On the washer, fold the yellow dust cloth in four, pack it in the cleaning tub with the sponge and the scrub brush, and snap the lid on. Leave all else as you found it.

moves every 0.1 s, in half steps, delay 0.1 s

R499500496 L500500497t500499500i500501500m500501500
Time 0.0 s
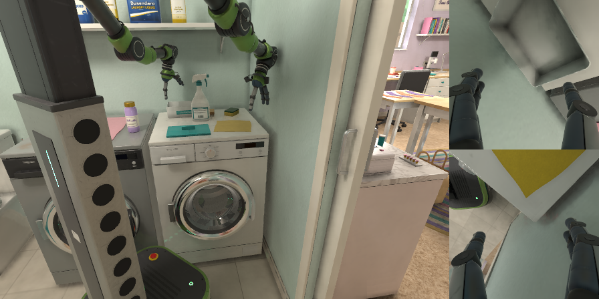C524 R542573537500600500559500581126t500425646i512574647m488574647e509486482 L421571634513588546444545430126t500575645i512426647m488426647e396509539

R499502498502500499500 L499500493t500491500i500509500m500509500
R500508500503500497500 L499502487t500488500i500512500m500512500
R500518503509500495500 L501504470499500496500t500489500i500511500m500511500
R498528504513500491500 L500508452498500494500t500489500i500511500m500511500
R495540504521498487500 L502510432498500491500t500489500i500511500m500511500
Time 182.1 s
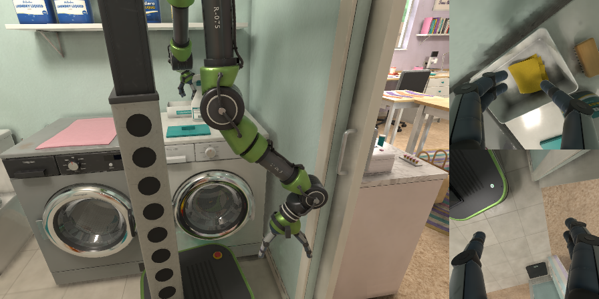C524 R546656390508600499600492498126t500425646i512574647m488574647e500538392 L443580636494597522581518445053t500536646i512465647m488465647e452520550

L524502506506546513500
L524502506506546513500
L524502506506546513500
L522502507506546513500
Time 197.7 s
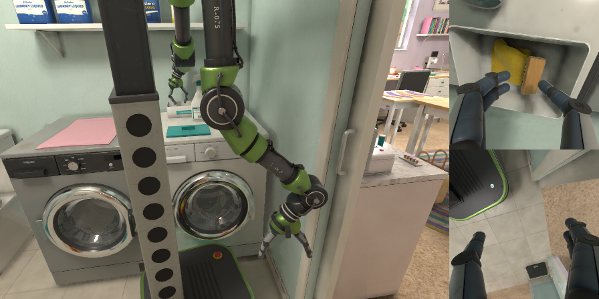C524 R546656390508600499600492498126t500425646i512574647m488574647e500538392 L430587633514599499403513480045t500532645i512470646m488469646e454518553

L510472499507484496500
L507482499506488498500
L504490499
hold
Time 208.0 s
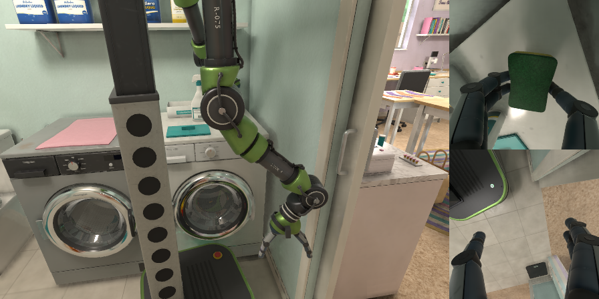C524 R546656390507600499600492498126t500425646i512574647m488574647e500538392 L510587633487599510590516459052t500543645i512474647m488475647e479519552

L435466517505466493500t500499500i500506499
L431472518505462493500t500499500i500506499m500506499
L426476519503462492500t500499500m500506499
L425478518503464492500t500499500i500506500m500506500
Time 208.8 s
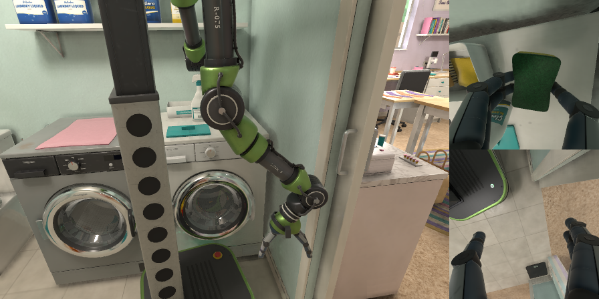C524 R546656390508600499600492498126t500425646i512574647m488574647e500538392 L489578638491599510599510493051t500548645i512480647m488481648e468523548

L421496497502482496500t500499500
L421500495502486496500t500499500i500507499m500508499
L421502492500488497500i500507499m500508498
L420502490502490496500t500498501m500508499
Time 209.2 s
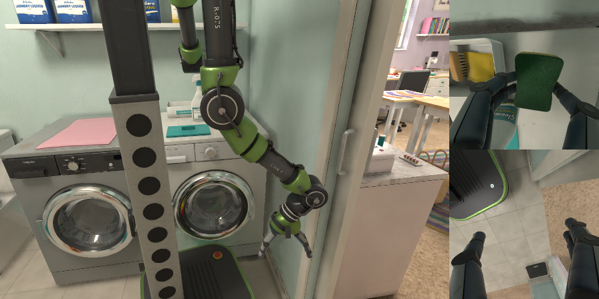C524 R546656390508600499600492498126t500425646i512574647m488574647e500538392 L477577638493599510600507503049t500552645i512484647m488486648e463524545

L420502488500492497500t500498501i500507500m500508499
L419502486500492497500t500498500i500507499m500508499
L420502488500492497500t500499500i500507499m500509498
L419504489500492497500t500499500i500508498m500509498
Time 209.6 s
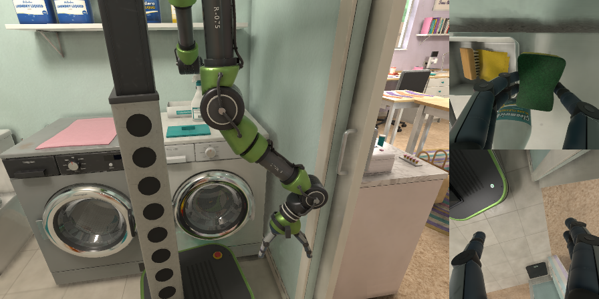C524 R546656390508600499600492498126t500425646i512574647m488574647e500538392 L463577636494599510600505508048t500555645i512489648m488491648e459525543

L421506489500492497500i500508499m500509499
L423514488500492497500t500498501i500508499
L427524489499494498500i500508499m500507498
L435538490497494500500t500496501i500504498
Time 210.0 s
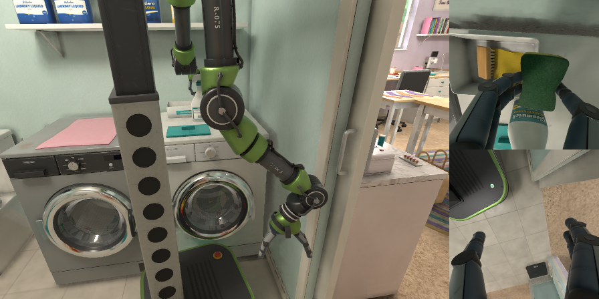C524 R546656390508600499600492498126t500425646i512574647m488574647e500538392 L453578635496599510599503512047t500558645i512493648m488494649e454525543

L450554491t500491501i500505497m500508496
L465564493496498501500t500487501i500507496m500509495
L481566493496500501500t500486501i500508496m500510495
L489558496
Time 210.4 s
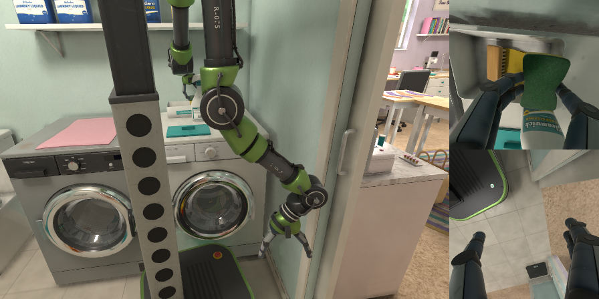C524 R546656390508600499600492498126t500425646i512574647m488574647e500538392 L445585634496600508599503514042t500555645i512495647m488497647e452524544

L496544498
L499530498
L500516500500500500500t500491500i500506497
hold
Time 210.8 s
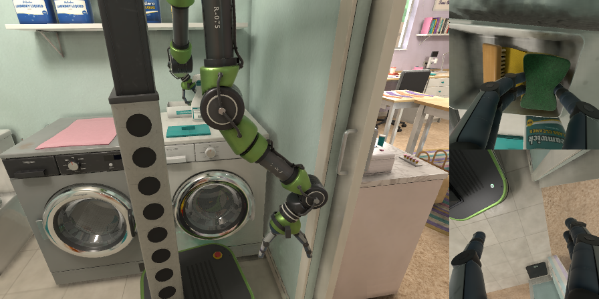C524 R546656390508600499600492498126t500425646i512574647m488574647e500538392 L444592633495600507599504514037t500552646i512497646m488499646e451523545

Lt500491500
Li500507498m500508497
L500504497t500491500
hold
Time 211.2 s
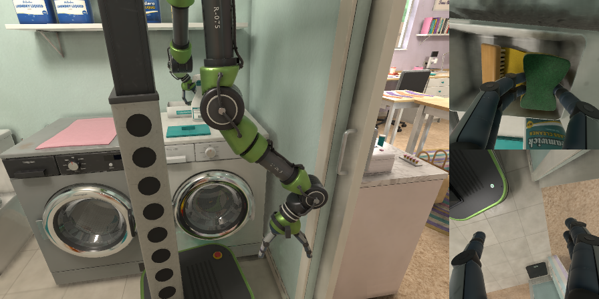C524 R546656390508600499600492498126t500425646i512574647m488574647e500538392 L444592634495600506599504514036t500551645i512497646m488499646e451523545

Lt500491500i500507497
Lt500491500i500507497
hold
L502504499t500491500i500507497
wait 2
Lt500490500i500503498m500503498
L499506498t500488501i500489501m500488501
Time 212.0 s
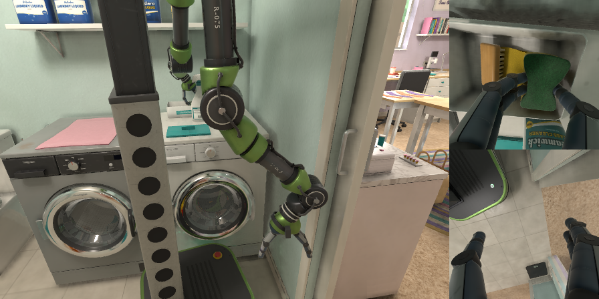C524 R546656390508600499600492498126t500425646i512574647m488574647e500538392 L444592633495600506599504514034t500550645i512499646m488500647e451523545

L499508498t500486500i500473501m500478500
L499510498t500486500i500471499m500476499
L500510500t500487499i500476497m500476497
L500512500498500501500t500490499i500483497m500480497
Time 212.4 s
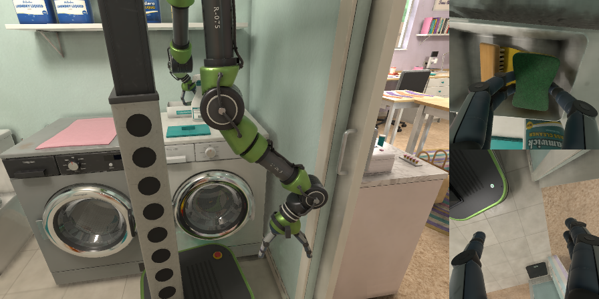C524 R546656390508600499600492498126t500425646i512574647m488574647e500538392 L444593633495600506599504514049t500540646i512472647m488475648e451523545

L500512500t500492499i500489498m500486497
L499514498500500503500t500497500i500497500m500497500
L499514498t500497500i500506501m500508501
L499514498t500495499i500512501m500513501
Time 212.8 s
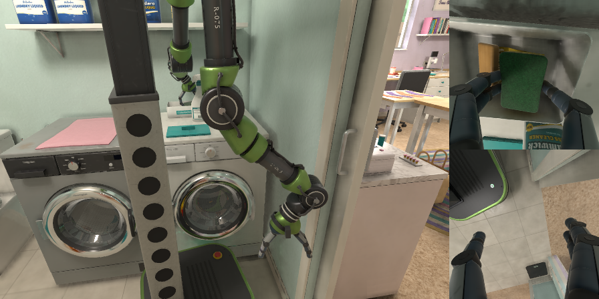C524 R546656390508600499600492498126t500425646i512574647m488574647e500538392 L444594634494600506599505514058t500534645i512459645m488459645e451523546

Lt500493499i500512500m500513500
L499508498m500510499
hold
Lt500496500
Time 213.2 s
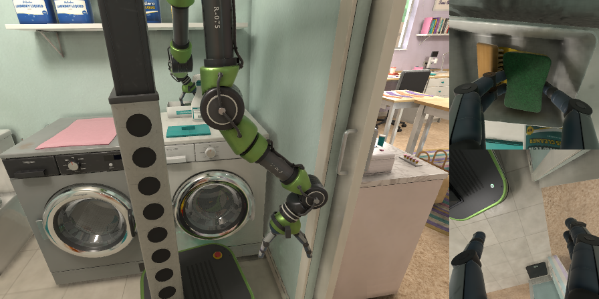C524 R546656390508600499600492498126t500425646i512574647m488574647e500538392 L444596634494600506599505514048t500532645i512467646m488468646e451523546

Lt500497500i500503500m500504500
Lt500498500m500503500
Lt500498500i500502500
Lt500499500i500502500m500503500
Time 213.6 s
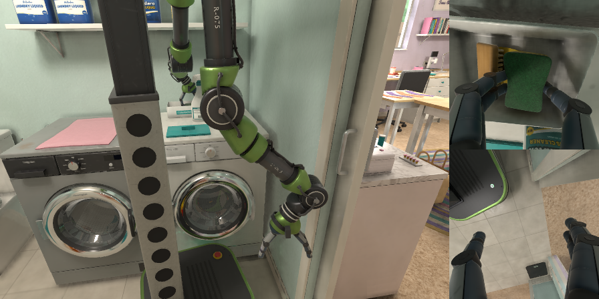C524 R546656390508600499600492498126t500425646i512574647m488574647e500538392 L444596634494600506599505514049t500534646i512467647m488468647e451523546

Lm500502500
L500504497i500501500
L500506497
L500510497
L500512497t500498500
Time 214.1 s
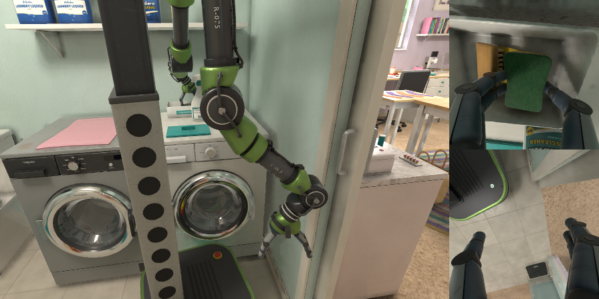C524 R546656390508600499600492498126t500425646i512574647m488574647e500538392 L444596633494600506599505514051t500535646i512466647m488468647e451523546

L500516497497500500500
L500518497
L500518497
L500516497
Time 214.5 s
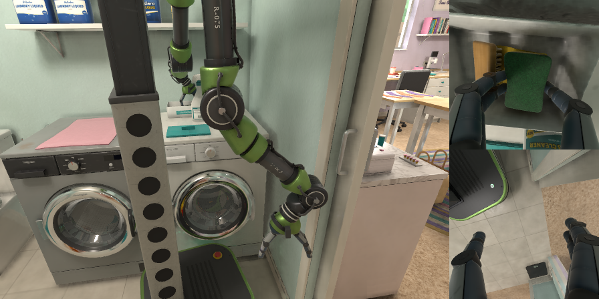C524 R546656390508600499600492498126t500425646i512574647m488574647e500538392 L444598633494600505599505514052t500536646i512466647m488468647e451522547

L500514497
L500510497
hold
hold
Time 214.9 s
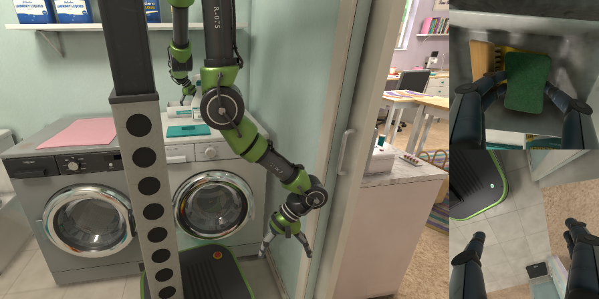C524 R546656390508600499600492498126t500425646i512574647m488574647e500538392 L444600633494600505599505514052t500536646i512466647m488468647e451522547

hold
L499504498t500500499i500499500m500499500
Lt500504500i500495500m500494500
Lt500506500i500493500m500491500
Lt500506500i500493500m500492500
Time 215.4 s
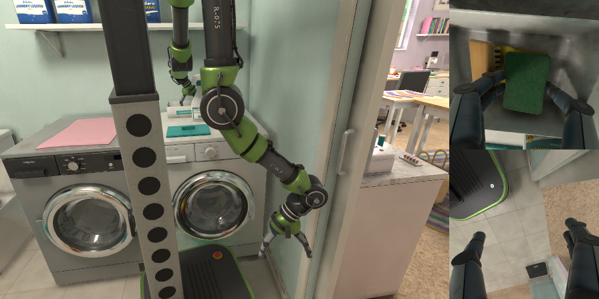C524 R546656390508600499600492498126t500425646i512574647m488574647e500538392 L444600633494600505599505514061t500540646i512462647m488462647e451522547

Lt500504499
Li500498500
Lt500500499m500500499
hold
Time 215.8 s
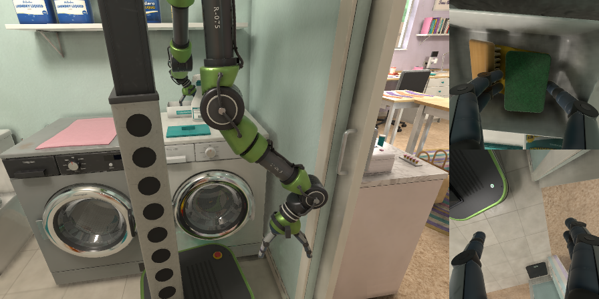C524 R546656390508600499600492498126t500425646i512574647m488574647e500538392 L444600633494600505599505514069t500544645i512458647m488458647e451522547

hold
hold
L499500498t500500501
L500494497
L500484497
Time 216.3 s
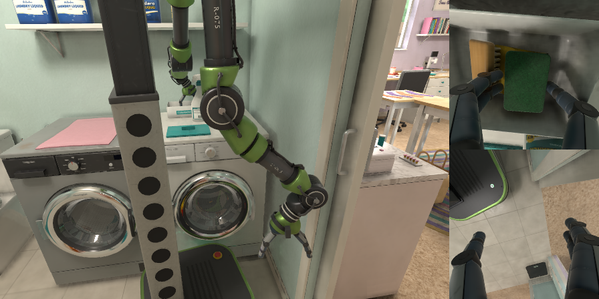C524 R546656390508600499600492498126t500425646i512574647m488574647e500538392 L444599633494600505599505514068t500543646i512458647m488458646e451522547

L500474497
L500464497
L499458498503500500500
L497454497
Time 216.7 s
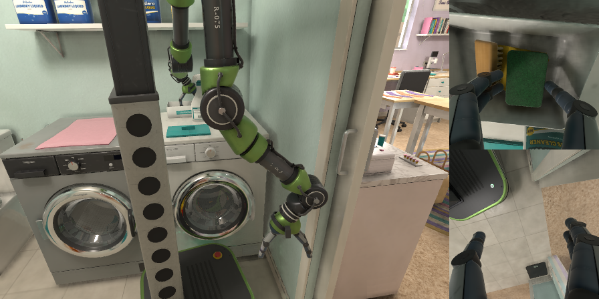C524 R546656390508600499600492498126t500425646i512574647m488574647e500538392 L444595633494600505599505514068t500543646i512458647m488458646e452523545

L495454497504502502500
L490452495
L488454495503504503500
L486458493503504503500
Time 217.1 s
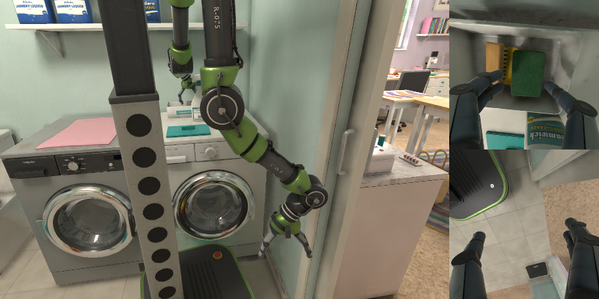C524 R546656390508600499600492498126t500425646i512574647m488574647e500538392 L443587632493600507599506513068t500543646i512458647m488458646e452525543

L486462493504504502500
L489472494504504502500
L492482497
hold
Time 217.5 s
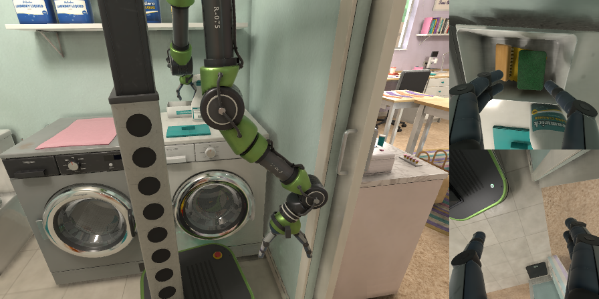C524 R546656390508600499600492498126t500425646i512574647m488574647e500538392 L441581632492599509599507511068t500543646i512458647m488458646e452525541

hold
L499500498
hold
hold
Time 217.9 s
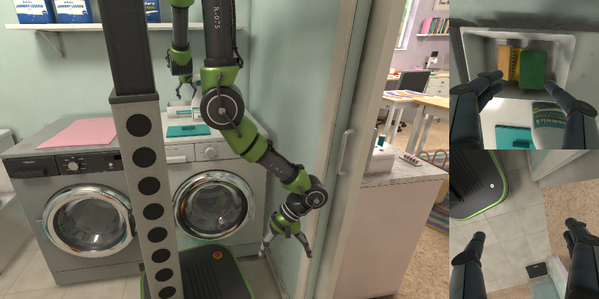C524 R546656390508600499600492498126t500425646i512574647m488574647e500538392 L441580632492599510599507511068t500543646i512458647m488458646e451525541

hold
L496502495500498500500t500496500i500504500m500504501
L492500491498492501500i500505500m500505501
L486498481497484500500t500495500
L477494470494474500500t500495500i500505500m500505500
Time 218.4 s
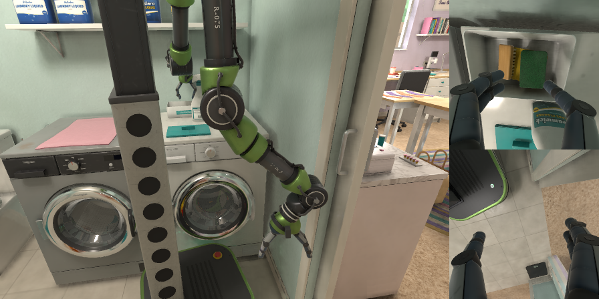C524 R546656390508600499600492498126t500425646i512574647m488574647e500538392 L440580631492599509599507513062t500540646i512461647m488462647e451526540

L470492460493464498500t500495500i500505500m500505500
L465490451493458498500t500497499i500503499m500503499
L465490448492454497500t500490498i500508499m500508499
L467492444493454495500t500497500i500502500m500502500
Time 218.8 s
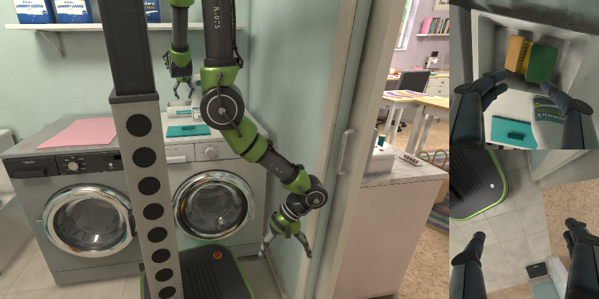C524 R546656390508600499600492498126t500425646i512574647m488574647e500538392 L436578625491600504595507530052t500535645i512466647m488467647e451529535

L473492441493454495500t500501500m500499500
L477496438495454494500t500504501
L483498432493452492500m500498500
L488500431495452491500i500499500
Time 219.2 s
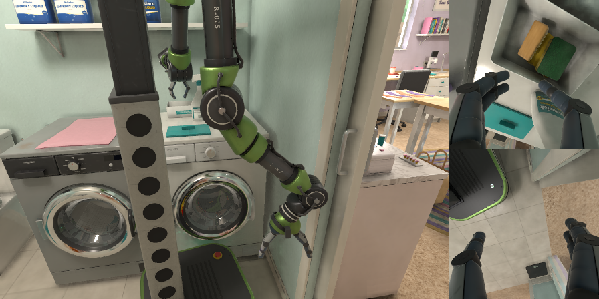C524 R546656390508600499600492498126t500425646i512574647m488574647e500538392 L432577616494600499585506553049t500534645i512468647m488467646e452532527

L490502431495452491500
L492504430496454490500
L491504428496454490500
L492504427496454490500
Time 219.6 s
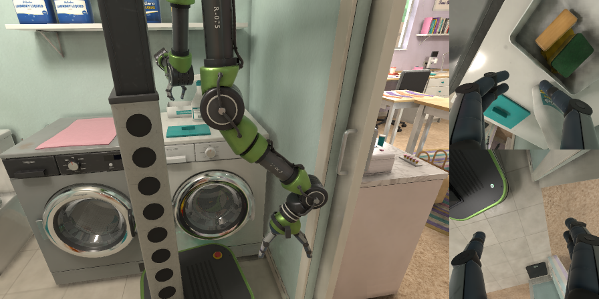C524 R546656390508600499600492498126t500425646i512574647m488574647e500538392 L430576605500600496569503572050t500534646i512467647m488467646e455535517

L496504426496454490500
L502506424496454490500
L510510420498454489500
L516514417499454490500
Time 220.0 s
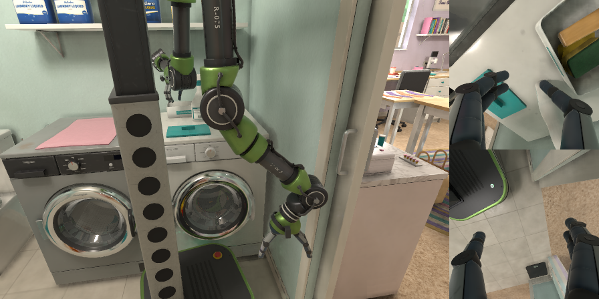C524 R546656390508600499600492498126t500425646i512574647m488574647e500538392 L430577594507600495549501587050t500534646i512467647m488467646e459537506

L524518412498452491500
L535520409498452491500
L540524406498452491500
L545526405498454491500
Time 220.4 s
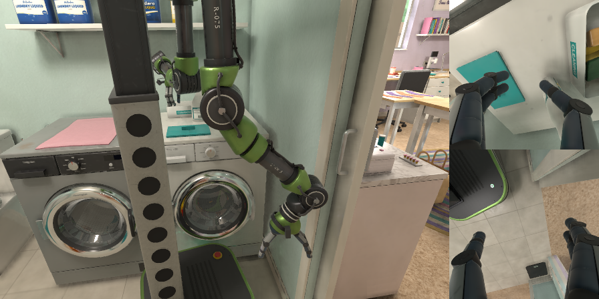C524 R546656390508600499600492498126t500425646i512574647m488574647e500538392 L435579579514599497522500597050t500534646i512467647m488467646e468538491

L549530404498456491500
L552532404498456491500
L554536407499460493500
L556542412500466494500
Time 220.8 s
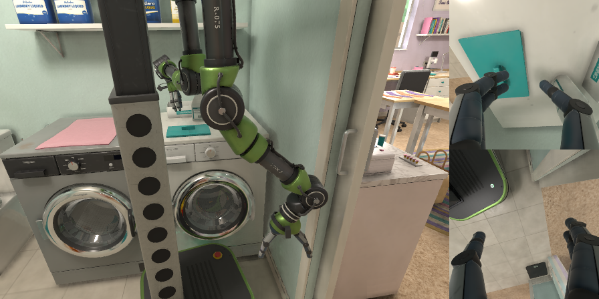C524 R546656390508600499600492498126t500425646i512574647m488574647e500538392 L441583566518598500501500600050t500534646i512467647m488467646e479534474

L556546424502474496500
L552546438500482497500
L541540456
L529530469
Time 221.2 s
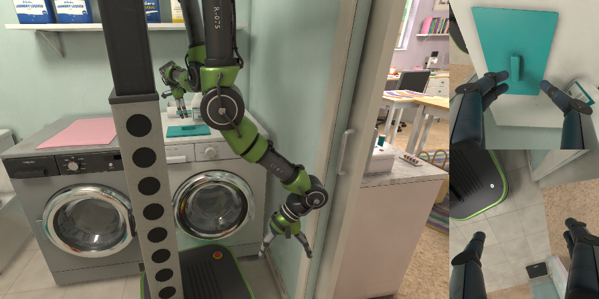C524 R546656390508600500600492498126t500425646i512574647m488574647e500538392 L450589554521598503487500599050t500534646i512467647m488467646e486529461

L517520483500498500500
hold
hold
hold
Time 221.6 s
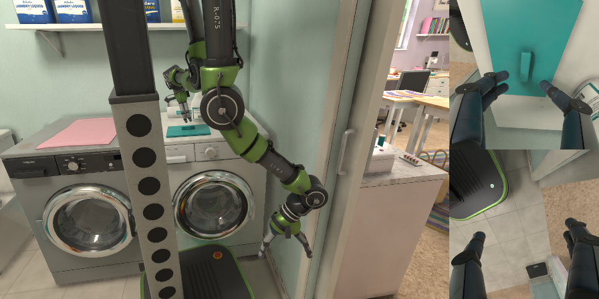C524 R546656390508600500600492498126t500425646i512574647m488574647e500538392 L453591551520598503486500599050t500534646i512467647m488467646e486527458

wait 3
L498504501
hold
hold
L498508501t500495500i500505500m500505500
L498514501
L497524503t500499500i500501500m500501500
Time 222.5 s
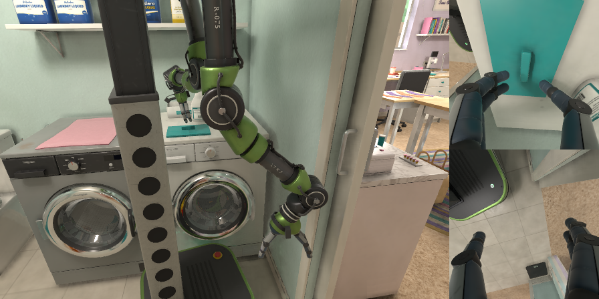C524 R546656390508600500600492498126t500425646i512574647m488574647e500538392 L453592552520598503486500599044t500531646i512470647m488470646e486527458

L496532501t500494498i500504499m500504499
L494542502t500499500i500501500m500500501
L494546500t500495499i500504499m500503499
L494548500t500501500i500500501m500500501
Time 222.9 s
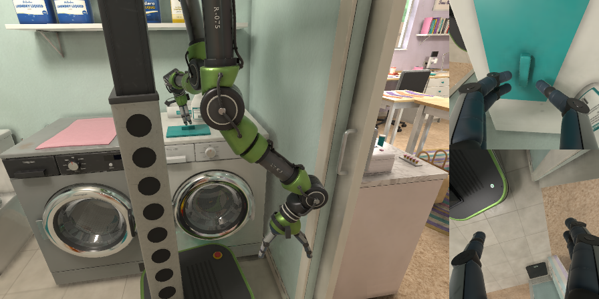C524 R546656390508600500600492498126t500425646i512574647m488574647e500538392 L452598552521598503486500599038t500528645i512473646m488472646e486528460

L496544498500498500500t500501500
L497536500i500499500
L499526498
L498516501
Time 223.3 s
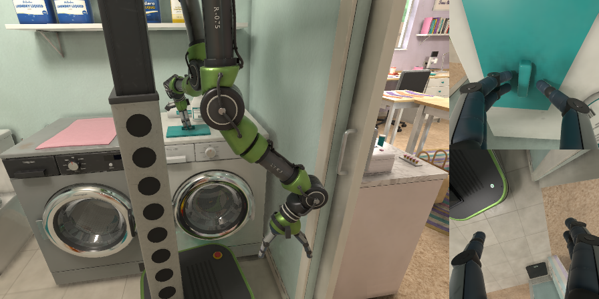C524 R546656390508600500600492498126t500425646i512574647m488574647e500538392 L452602552521598503485500599040t500529645i512472647m488472647e486528461

hold
hold
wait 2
L500504497t500496500i500504500m500506499
L499504496
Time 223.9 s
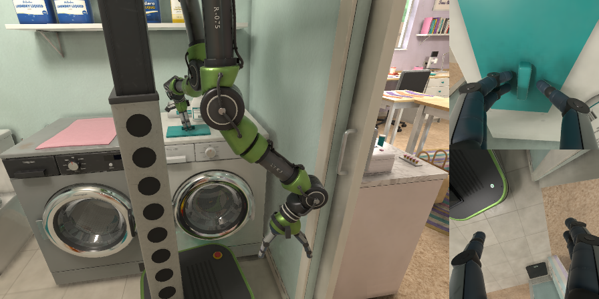C524 R546656390508600500600492498126t500425646i512574647m488574647e500538392 L452603552521598503485500599040t500529645i512472646m488472647e485529461

Lt500496500i500504500
Lt500496500i500504500m500505500
Lt500496500i500504500m500504500
Lt500496500i500504500m500504500
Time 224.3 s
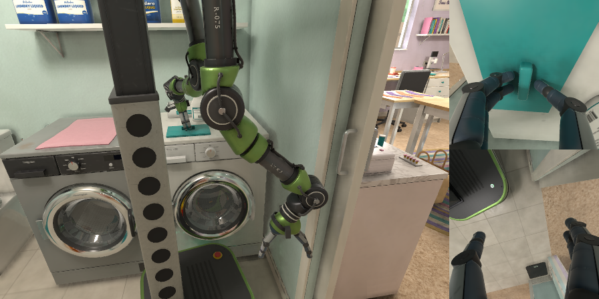C524 R546656390508600500600492498126t500425646i512574647m488574647e500538392 L452603551520598503485500599029t500524645i512477646m488478646e486528461

Lt500496500i500504500m500504500
Lt500496500i500504500m500504500
Lt500496500i500504500m500504500
L500504500t500496500i500504500m500504500
